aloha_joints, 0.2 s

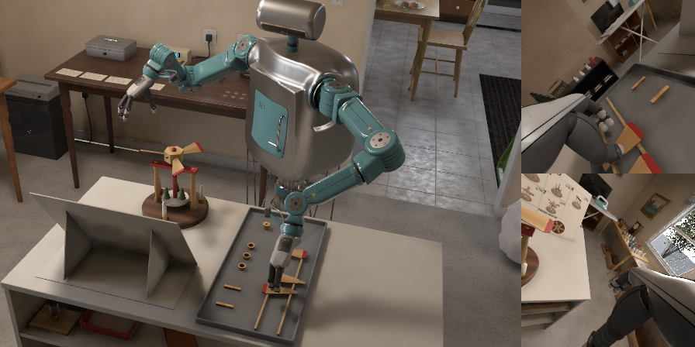R joints 41 44 -16 121 43 -101 33, 484 -295 231, 0 0 -100, 100 0 0, 96, tips 15 -12 123, 21 106 124, 4 106 125. L joints 94 81 -121 104 36 -50 92, 440 516 57, 1 0 -100, -77 -63 -1, 36, tips 15 -22 124, 21 -72 125, 4 -73 125. Torso joints 355. Base. Camera 1205 1465 1157, -50 -69 -53, -83 56 6
[1.645, 1.419, -2.116, 1.813, 0.628, -0.880, 1.598, 0.37, 0.015, -0.022, 0.124, 0.021, -0.072, 0.125, 0.004, -0.073, 0.125, 0.723, 0.767, -0.281, 2.118, 0.743, -1.771, 0.572, 1.00, 0.015, -0.012, 0.123, 0.021, 0.106, 0.124, 0.004, 0.106, 0.125, 0.355, 0.000, 0.000, 0.000]

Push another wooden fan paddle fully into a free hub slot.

[1.593, 1.372, -2.119, 1.799, 0.587, -0.926, 1.745, 0.37, 0.016, -0.022, 0.124, 0.021, -0.072, 0.125, 0.004, -0.073, 0.125, 0.723, 0.767, -0.281, 2.119, 0.743, -1.772, 0.573, 1.00, 0.015, -0.012, 0.123, 0.021, 0.106, 0.124, 0.004, 0.106, 0.125, 0.355, 0.000, 0.000, 0.000]
